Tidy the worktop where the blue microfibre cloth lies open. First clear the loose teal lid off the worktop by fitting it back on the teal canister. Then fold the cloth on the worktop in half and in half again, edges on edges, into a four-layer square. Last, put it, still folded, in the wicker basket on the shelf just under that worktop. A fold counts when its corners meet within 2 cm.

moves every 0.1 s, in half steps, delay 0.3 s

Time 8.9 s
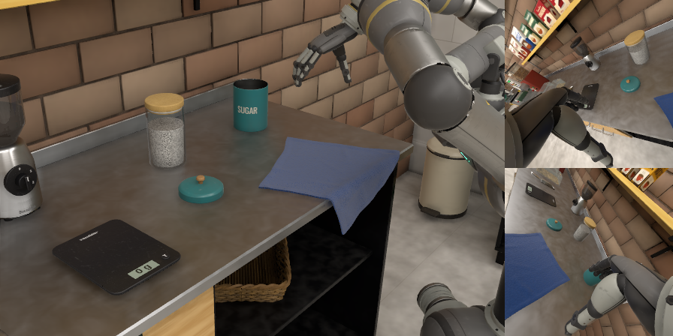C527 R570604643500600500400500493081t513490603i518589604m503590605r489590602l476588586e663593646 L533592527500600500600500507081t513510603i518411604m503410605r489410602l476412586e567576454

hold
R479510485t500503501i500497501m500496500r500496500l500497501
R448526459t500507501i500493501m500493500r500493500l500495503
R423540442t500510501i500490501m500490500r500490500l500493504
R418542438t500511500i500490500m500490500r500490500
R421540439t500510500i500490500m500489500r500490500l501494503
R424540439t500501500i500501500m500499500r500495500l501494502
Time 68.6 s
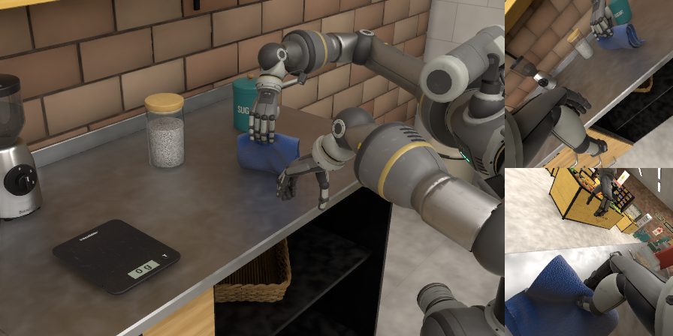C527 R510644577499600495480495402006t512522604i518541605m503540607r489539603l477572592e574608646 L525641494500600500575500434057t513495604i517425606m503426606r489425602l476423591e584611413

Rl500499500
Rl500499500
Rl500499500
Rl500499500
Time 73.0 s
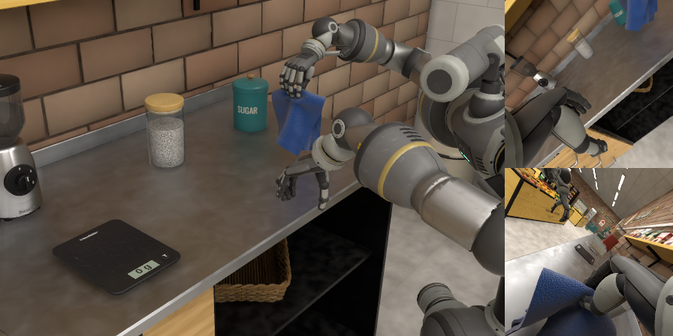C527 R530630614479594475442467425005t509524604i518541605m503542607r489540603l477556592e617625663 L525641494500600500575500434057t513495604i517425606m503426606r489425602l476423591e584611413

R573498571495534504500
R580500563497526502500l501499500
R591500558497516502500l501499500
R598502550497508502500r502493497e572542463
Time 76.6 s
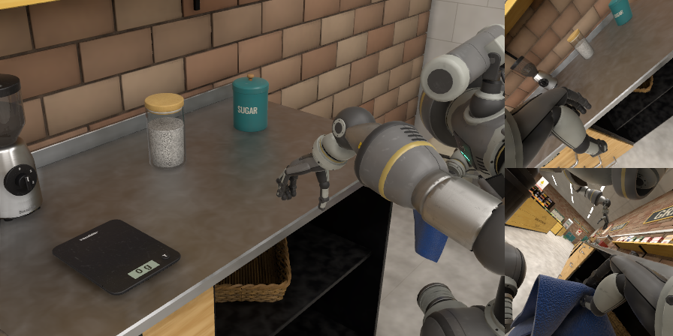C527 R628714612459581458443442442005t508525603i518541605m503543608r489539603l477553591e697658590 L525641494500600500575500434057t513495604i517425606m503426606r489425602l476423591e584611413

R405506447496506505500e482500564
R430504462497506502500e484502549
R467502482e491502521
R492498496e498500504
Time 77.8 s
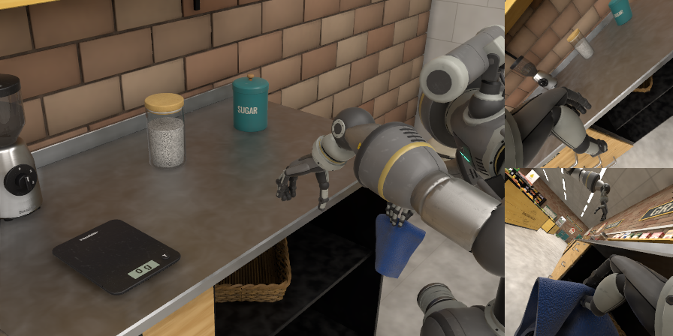C527 R601719597454579459442438447005t508525603i518541605m503544608r489539603l477553591e694657606 L525641494500600500575500434057t513495604i517425606m503426606r489425602l476423591e584611413

hold
hold
hold
hold
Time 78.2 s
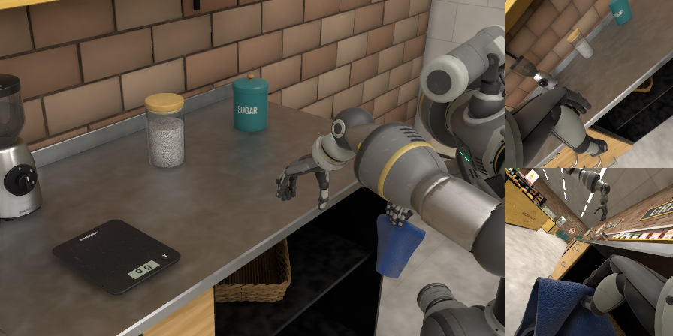C527 R601719597454579459442438447005t508525603i518541605m503544608r489539603l477553591e694657606 L525641494500600500575500434057t513495604i517425606m503426606r489425602l476423591e584611413

hold
hold
hold
hold
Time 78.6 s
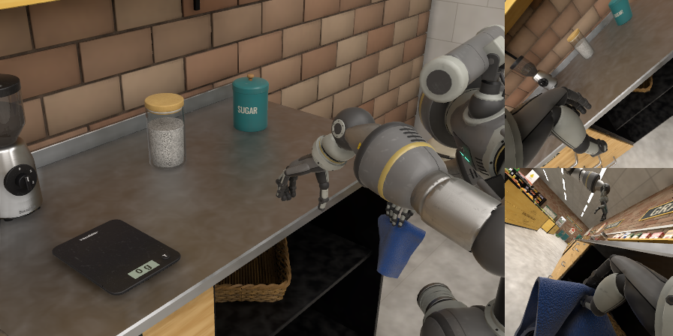C527 R601719597454579459442438447005t508525603i518541605m503544608r489539603l477553591e694657606 L525641494500600500575500434057t513495604i517425606m503426606r489425602l476423591e584611413

hold
hold
hold
hold
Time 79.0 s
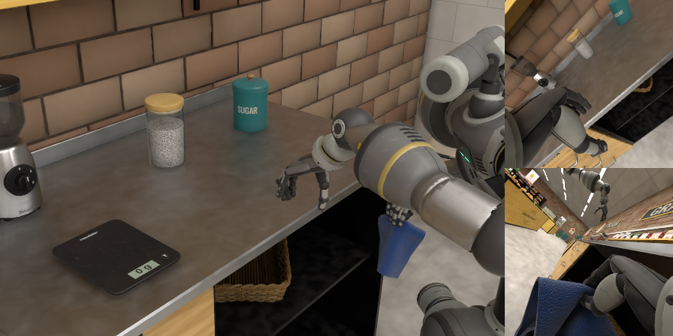C527 R601719597454579459442438447005t508525603i518541605m503544608r489539603l477553591e694657606 L525641494500600500575500434057t513495604i517425606m503426606r489425602l476423591e584611413

hold
hold
hold
hold
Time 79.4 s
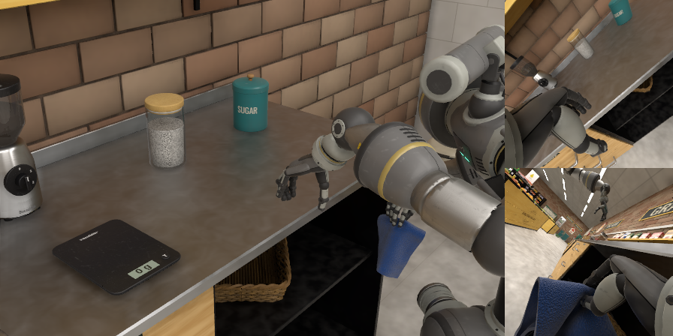C527 R601719597454579459442438447005t508525603i518541605m503544608r489539603l477553591e694657606 L525641494500600500575500434057t513495604i517425606m503426606r489425602l476423591e584611413

hold
hold
hold
hold
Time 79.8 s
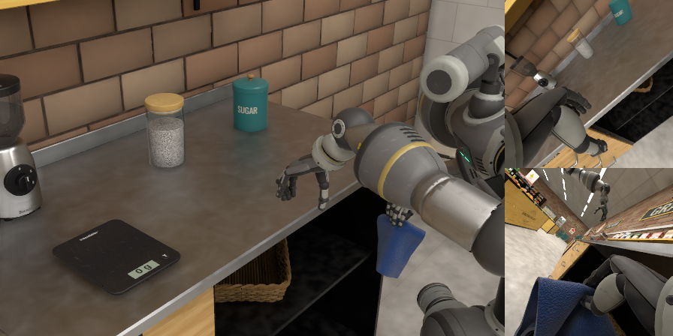C527 R601719597454579459442438447005t508525603i518541605m503544608r489539603l477553591e694657606 L525641494500600500575500434057t513495604i517425606m503426606r489425602l476423591e584611413

hold
hold
hold
L500502500
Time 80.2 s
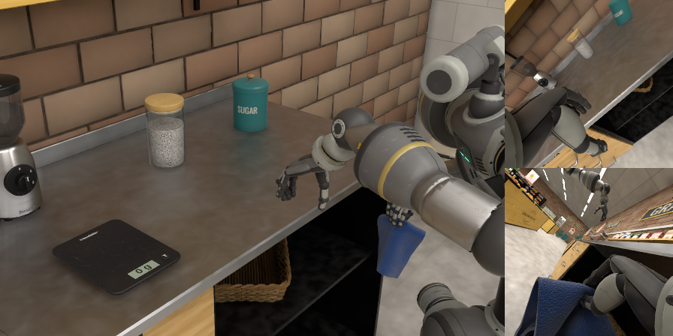C527 R601719597454579459442438447005t508525603i518541605m503544608r489539603l477553591e694657606 L525641494500600500575500434057t513495604i517425606m503426606r489425602l476423591e584611413

R503510500499500498500e497522468 L497516500499500498500e484538502
R503528500500500497500e490548438 L496538501499500496500e466586500
R502544499500500497500e478562429 L493558500e457616499
R500552500499500498500e473564436 L494560499500500497500e460618499
R501550502e473558448 L502548499e466606500
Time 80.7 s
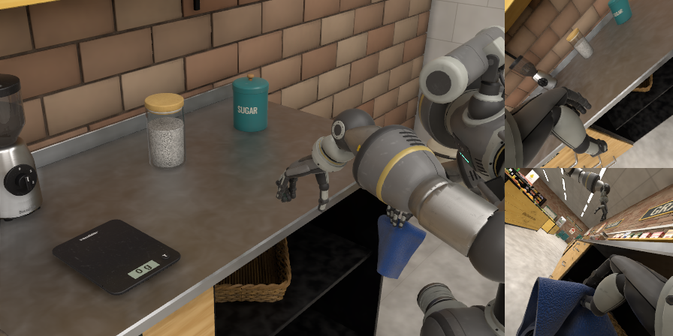C527 R602720597455579459441439447005t508525603i518541605m503543608r489539603l477553591e694659604 L525643494501600500575499434057t513495604i517425606m503426606r489425602l476423591e583614413

R500544500e474550460 L503540500e468592503
R499540498e477544468 L503534500e469580505
R497536500500500503500e478544469 L503528500500500503500e469576508
R496524501e479540471 L504514499e465570510
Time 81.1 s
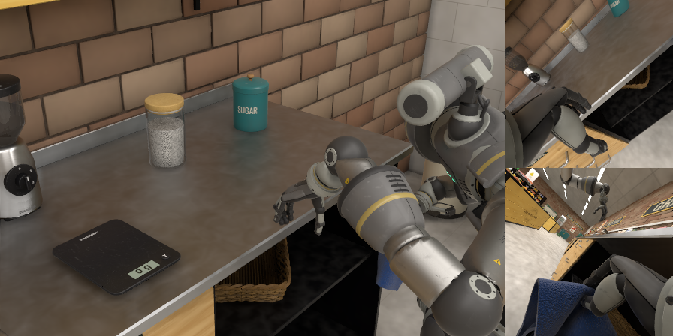C527 R602731597456580459440440447005t508525603i518541605m503543608r489539603l477553591e688672591 L524656494503600500575498434057t513495604i517425606m503426606r489425602l476423591e574638413

R494510499500500503500e485528476 L506500501500500503500e474546512
R497500500500500503500 L503494500500500503500e487516507
hold
hold
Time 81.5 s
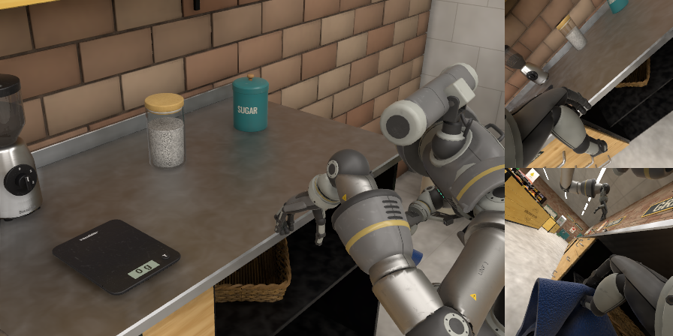C527 R602738597455579459441439447005t508525603i518541605m503544608r489539603l477553591e683681584 L525661494501600500575499434057t513495604i517425606m503426606r489425602l476423591e568655414

hold
hold
R500500500
hold
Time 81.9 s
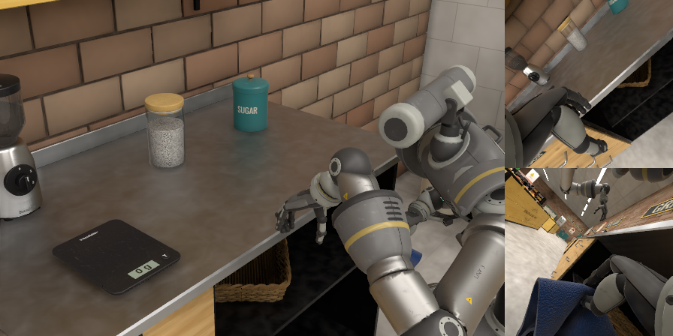C527 R601737597454579459442438447005t508525603i518541605m503544608r489539603l477553591e683682582 L525660494500600500575500434057t513495604i517425606m503426606r489425602l476423591e566657415

hold
hold
hold
hold
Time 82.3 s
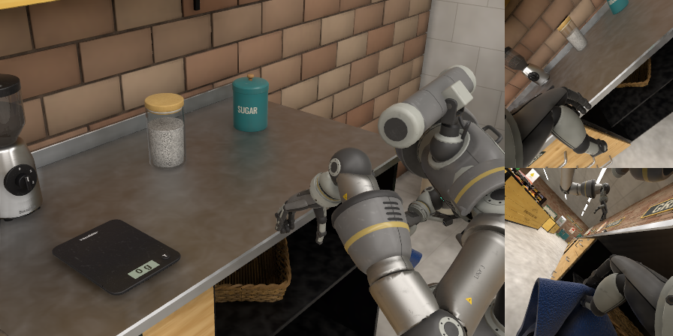C527 R601737597454579459441438447005t508525603i518541605m503544608r489539603l477553591e683682582 L525660494500600500575500434057t513495604i517425606m503426606r489425602l476423591e566657415

hold
hold
hold
hold
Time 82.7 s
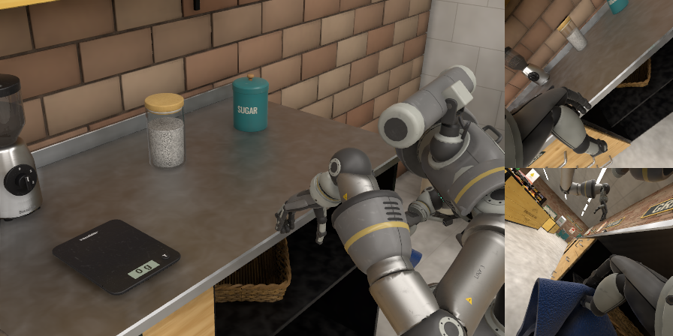C527 R601737597454579459441438447005t508525603i518541605m503544608r489539603l477553591e683682582 L525660494500600500575500434057t513495604i517425606m503426606r489425602l476423591e566657415

hold
hold
hold
hold
